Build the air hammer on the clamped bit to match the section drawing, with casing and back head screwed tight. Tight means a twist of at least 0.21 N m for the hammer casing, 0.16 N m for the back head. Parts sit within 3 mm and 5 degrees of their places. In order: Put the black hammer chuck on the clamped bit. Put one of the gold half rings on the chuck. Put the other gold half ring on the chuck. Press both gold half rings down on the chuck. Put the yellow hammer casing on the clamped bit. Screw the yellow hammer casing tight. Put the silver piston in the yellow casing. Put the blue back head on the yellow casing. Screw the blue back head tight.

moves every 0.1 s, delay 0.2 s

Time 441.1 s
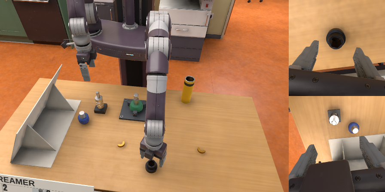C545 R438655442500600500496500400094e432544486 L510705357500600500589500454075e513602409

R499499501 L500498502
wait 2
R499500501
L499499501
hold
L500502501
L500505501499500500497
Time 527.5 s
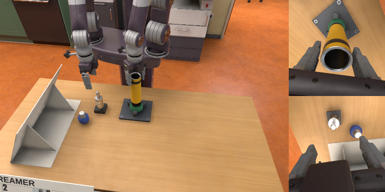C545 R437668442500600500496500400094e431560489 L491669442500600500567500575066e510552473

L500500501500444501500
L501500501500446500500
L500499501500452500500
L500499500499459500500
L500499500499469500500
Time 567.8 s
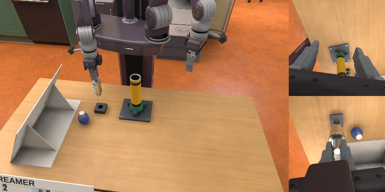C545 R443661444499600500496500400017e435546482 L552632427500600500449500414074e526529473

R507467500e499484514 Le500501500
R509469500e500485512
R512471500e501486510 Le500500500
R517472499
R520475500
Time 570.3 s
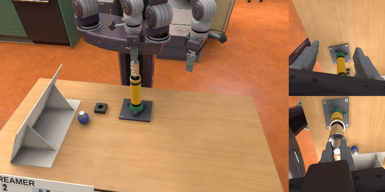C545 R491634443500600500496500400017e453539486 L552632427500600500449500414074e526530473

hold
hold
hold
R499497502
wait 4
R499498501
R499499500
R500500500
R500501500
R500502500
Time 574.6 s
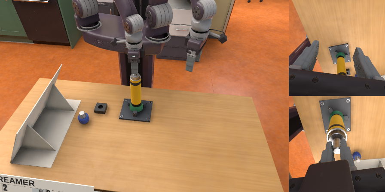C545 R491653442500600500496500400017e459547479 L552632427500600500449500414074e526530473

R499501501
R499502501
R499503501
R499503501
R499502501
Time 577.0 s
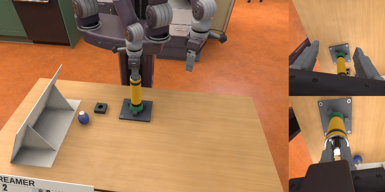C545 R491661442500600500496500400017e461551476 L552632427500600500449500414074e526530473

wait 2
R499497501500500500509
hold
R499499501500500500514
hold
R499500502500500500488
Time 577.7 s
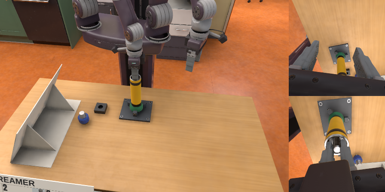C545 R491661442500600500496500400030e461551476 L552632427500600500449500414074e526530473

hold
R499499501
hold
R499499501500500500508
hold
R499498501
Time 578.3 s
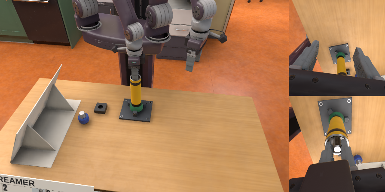C545 R491661442500600500496500400020e461551476 L552632427500600500449500414074e526530473

hold
R499498501
hold
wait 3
R499494501
R499488501
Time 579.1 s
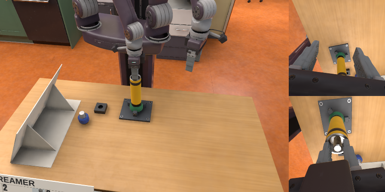C545 R491660442500600500496500400028e461550476 L552632427500600500449500414074e526530473

R498481500500498499500
R495478498500494499506
R485484494500490500500
R476492491500486501505
R472499489500484501500
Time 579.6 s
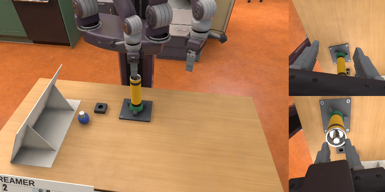C545 R487652440500600500507500400039e457546479 L552632427500600500449500414074e526530473

R471504488500483500504
R471507487500483500500
R471507487499483500504
R471507487499483500500
R472508488499483501505
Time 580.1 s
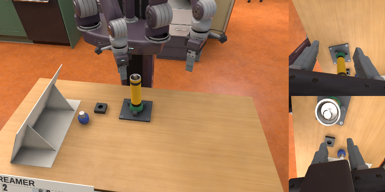C545 R474654434501600500534500406047e450546475 L552632427500600500449500414074e526530473

R472511489499484501500
R471513490499484500505
R471515492500483500500
R473516494500483501504
R475519495499483501500
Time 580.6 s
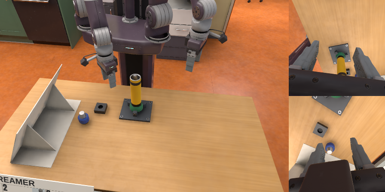C545 R459661429501600500561500421057e444549469 L552632427500600500449500414074e526530473

R476521496499484500504
R476522496499484500500
R476521496499483501505
R476521497499483501500
R476521497499483500504
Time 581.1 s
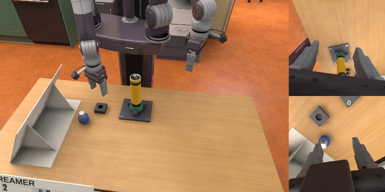C545 R446672426500600500582500443070e438555462 L552632427500600500449500414074e526530473

R476521497499484500500
R477521496500485500504
R477521496500491500500
R477521497
R477521498499500501500
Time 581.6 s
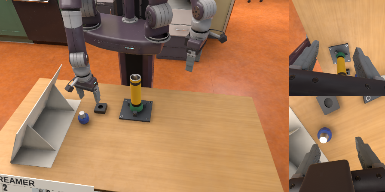C545 R433684423501600501594499467078e431564455 L552632427500600500449500414074e526530473

R478522498
R481525499
R484528498499500500500
R489529499
R494530500
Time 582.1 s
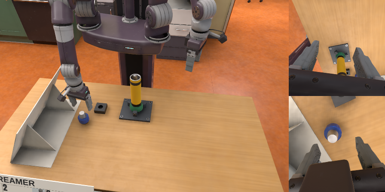C545 R423696422501600500595500467078e424575449 L552632427500600500449500414074e526530473

R497530501
R498530500
R499526501
R500522501
R501517501
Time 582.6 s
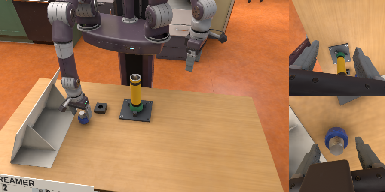C545 R422713422501600500595500467078e423589445 L552632427500600500449500414074e526530473

R500512501
R500505501
hold
R500499501
hold
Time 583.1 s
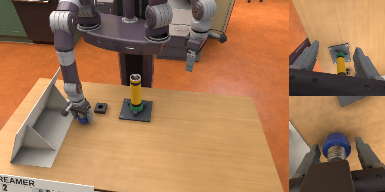C545 R422718422500600500595500467078e423594444 L552632427500600500449500414074e526530473

R499500501500500500490
hold
R499500501
R499500501500500500493
hold
hold
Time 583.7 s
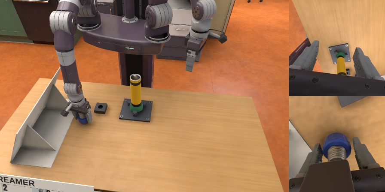C545 R421718422500600500595500467061e423595444 L552632427500600500449500414074e526530473

R499499501500500500460
R499499502500500500460
R500499502500500500490
R500499502500500500490
R500499502500500500490
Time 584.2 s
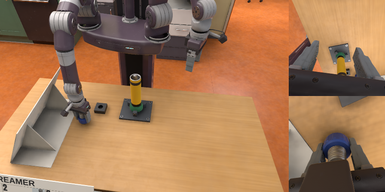C545 R421718422500600500595500467053e423595444 L552632427500600500449500414074e526530473

hold
hold
hold
R500493502
R500486502
R502476500499500500500
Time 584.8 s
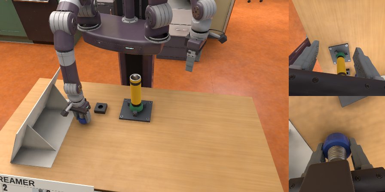C545 R421718423500600501595500467053e423594444 L552632427500600500449500414074e526530473

R505467501
R509462501
R512462502
R515464503
R518465504
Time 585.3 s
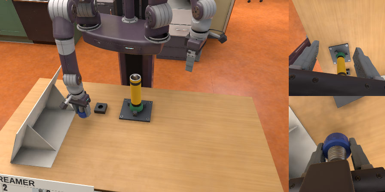C545 R426701423500600500594500467053e426580448 L552632427500600500449500414074e526530473

R520465505500497500500
R520465506500494500500
R519465506500492500500
R519465505501490499500
R520466505501489499500
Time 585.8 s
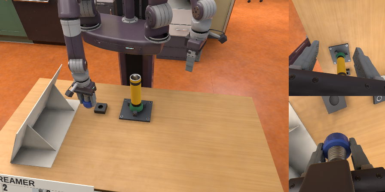C545 R435685425500600499597500474053e433565455 L552632427500600500449500414074e526530473

R521467505500490500500
R522468506500490500500
R524469508500489500500
R527472509500489500500
R529474510500489499500
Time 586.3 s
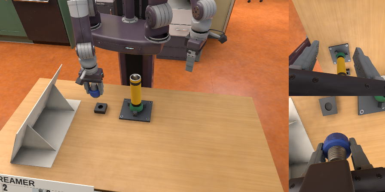C545 R448668428499600500600501495053e439553464 L552632427500600500449500414074e526530473

R529475511500489499500
R528474512500490500500
R528474513500490500500
R529474513500489499500
R529475512500489499500
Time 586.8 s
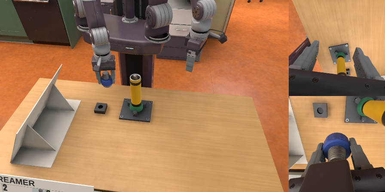C545 R463657434499600499599501514053e445546474 L552632427500600500449500414074e526530473

R530476511500490500500
R531478511500490500500
R532481510500489499500
R532487510501489499500
R533492510500490499500
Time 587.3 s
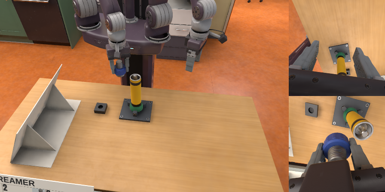C545 R479647439500600499595501533053e450542481 L552632427500600500449500414074e526530473

R530499509500491499500
R524504507500493500500
R513508504500496500500
R505508502
R499504501
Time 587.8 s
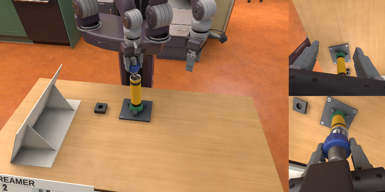C545 R491649442499600500590501544053e457544481 L553632427500600500449500414074e526530473

hold
R499497501
hold
hold
hold
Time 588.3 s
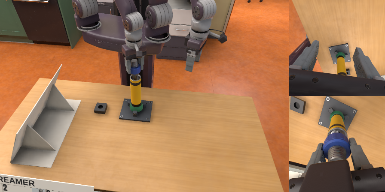C545 R491651442500600500590500544053e458545480 L552632427500600500449500414074e526530473

R499498501
R500498501
R500499501
R500500501
R500502501
R500502501
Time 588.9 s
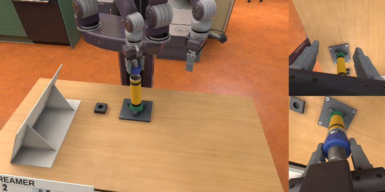C545 R491651442500600500590500544053e458546480 L552632427500600500449500414074e526530473

R500502501500500499500
R499502501
R498502501
R499502502
R500501502
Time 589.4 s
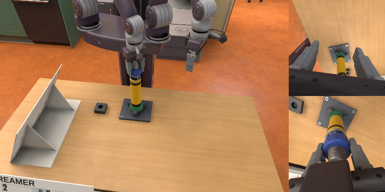C545 R491654442500600500590500544053e459547479 L552632427500600500449500414074e526530473

R500501501
R499500501
R499499501
R499499501
R499499501
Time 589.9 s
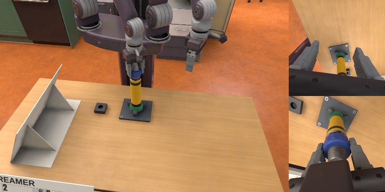C545 R491656442500600500590500544053e460548478 L552632427500600500449500414074e526530473

R499499502
R499499502
R500500502500500500500
R500501502
R499497502
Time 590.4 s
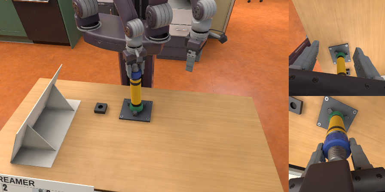C545 R491657442500600500590500544053e460549477 L552632427500600500449500414074e526530473

hold
hold
hold
hold
hold
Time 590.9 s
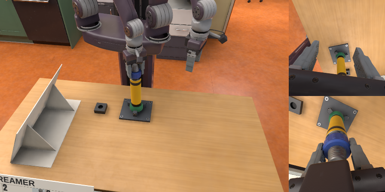C545 R491657442500600500590500544053e460549478 L552632427500600500449500414074e526530473

R500497502
R500499502
hold
R500500502
R500500502500502500500
R499500502500507500500
R499500502500514500500
R499500502500521500500
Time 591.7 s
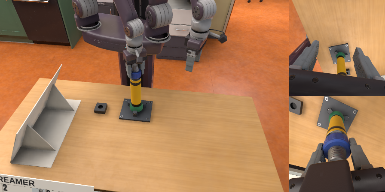C545 R491657442500600500592500540053e460549477 L552632427500600500449500414074e526530473

R499499502500528500500
R499499502500536500500
R499499503500542500500
R500499503500546500500
R500499503500549500500
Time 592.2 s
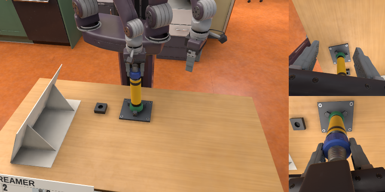C545 R491657442500600500599500486053e460549478 L552632427500600500449500414074e526530473

R500499503501550500500
R500499503501550500500
R500499503500551500500
R500499503500551500500
R500499502501551499500
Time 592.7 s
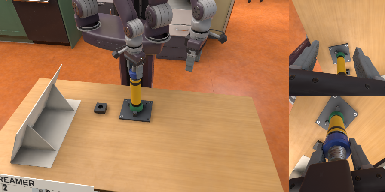C545 R491657442500600500550500414053e460549478 L552632427500600500449500414074e526530473

R500499502501550499500
R501499503500550500500
R501499502500551500500
R500499502501551499500
R501499502501551499500
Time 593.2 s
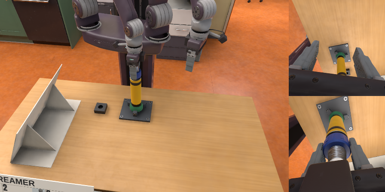C545 R491657442500600500462500407053e460549478 L552632427500600500449500414074e526530473

R501499502500550499500
R501499502500550499500
R501499501501551499500
R501499501501551499500
R501499501500551499500
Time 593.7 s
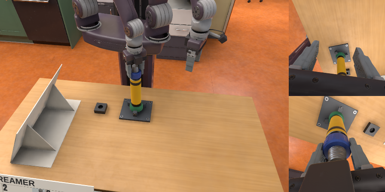C545 R491658442500600500403500474053e460549478 L552632427500600500449500414074e526530473

R501499501500550499500
R500499501500550499500
R500499501500551499500
R500499501500551499500
R500499501500550499500
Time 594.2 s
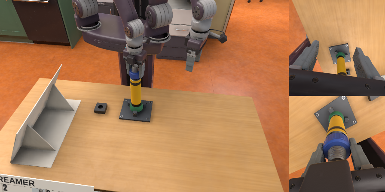C545 R491658442500600500421500561053e460549477 L552632427500600500449500414074e526530473

R500499501500550499500
R500499501500550500500
R500499501500550500500
R499499501500547500500
R499499501500540499500
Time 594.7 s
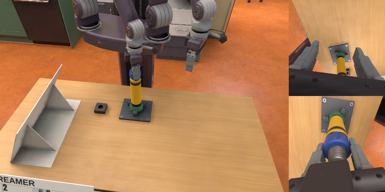C545 R491658442500600500500500600053e461549477 L552632427500600500449500414074e526530473

R499499502500532500500
R500499502500524500500
R499499502500516500500
hold
R500499502500502500500
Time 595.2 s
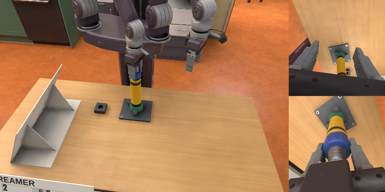C545 R491658442500600500552500585053e461549477 L552632427500600500449500414074e526530473

hold
hold
R499497501500500500500
hold
hold
hold
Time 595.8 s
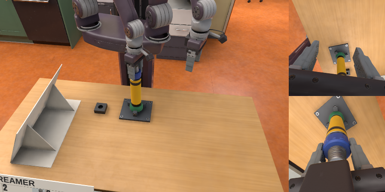C545 R491658442500600500554500584053e461549477 L552632427500600500449500414074e526530473

R500499502500500500514
R500499502500500500513
hold
hold
R498500500500498500500
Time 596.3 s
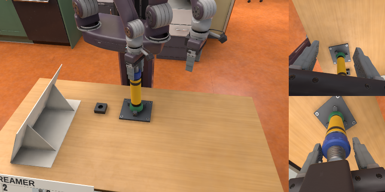C545 R492658442500600500554500584066e461549477 L552632427500600500449500414074e526530473

R498500501500491500500
R498500501500483500500
R499500501500474500500
R499500501500465500500
R499499501500456500500
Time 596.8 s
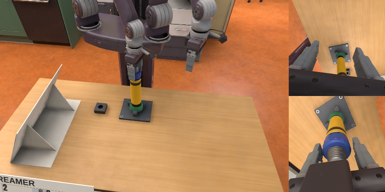C545 R491658442500600500533500594066e461549477 L552632427500600500449500414074e526530473

R499499501500449499500
R499499501500445499500
R499500501500444500500
R499500501500444500500
R499499501500445500500
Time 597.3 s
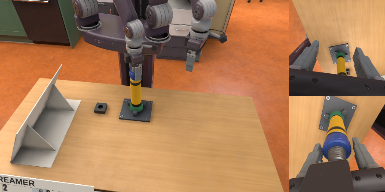C545 R491658442500600500437500578066e460549477 L552632427500600500449500414074e526530473

R499499500500445500500
R499499501500444500500
R499499501500444500500
R499499501500445500500
R499500500500445500500
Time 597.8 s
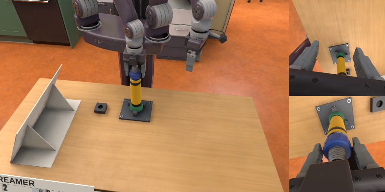C545 R491658442500600500400500497066e460549477 L552632427500600500449500414074e526530473

R499500500500445500500
R499499501500444500500
R499499501500444499500
R499499501500445499500
R499500500499445500500
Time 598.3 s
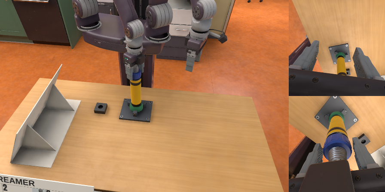C545 R491658442500600501450501413066e460549477 L552632427500600500449500414074e526530473

R500500500499444500500
R500499501500444500500
R499499501500445500500
R499499501499445500500
R499500501499444500500
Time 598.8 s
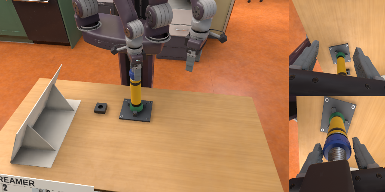C545 R491658442500600501547501412066e461549477 L552632427500600500449500414074e526530473

R499499501500444500500
R499499501500445500500
R499499501500446500500
R499500501500452500500
R499499501500459499500
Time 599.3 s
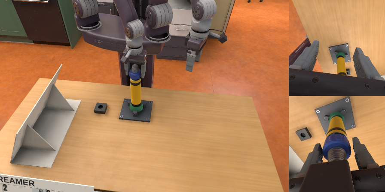C545 R491658442500600500600500502066e461549477 L552632427500600500449500414074e526530473

R499499501500469499500
R499499501500478500500
R499499501500488500500
hold
hold
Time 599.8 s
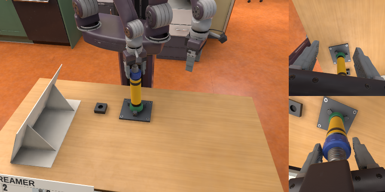C545 R491658442500600500590500543066e460549477 L552632427500600500449500414074e526530473

R499500500500501500460
R499500500500500500460
R499499501499500500460
R500499501499500500490
R500499501500500500490
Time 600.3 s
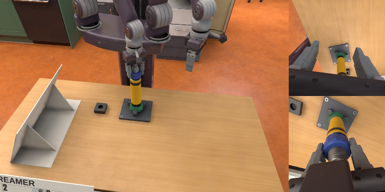C545 R491658442500600500590500543053e460549477 L552632427500600500449500414074e526530473

R500499501500500500490
hold
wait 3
R500499501500508500500
R499500501500517500500
R499500501500527500500
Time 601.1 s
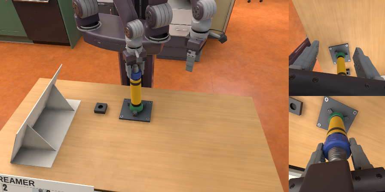C545 R491658442500600500592500539053e460549477 L552632427500600500449500414074e526530473

R500500501500535500500
R500500501500544500500
R500500501500552500500
R500500501500555500500
R500500501500555500500
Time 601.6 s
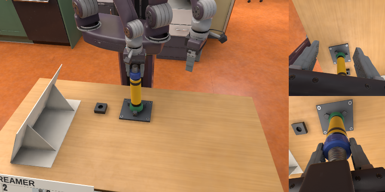C545 R491658442500600500596500471053e460549477 L552632427500600500449500414074e526530473

R499500501500555500500
R499500501500556500500
R499500501501556500500
R499500501501555500500
R499500502501555500500
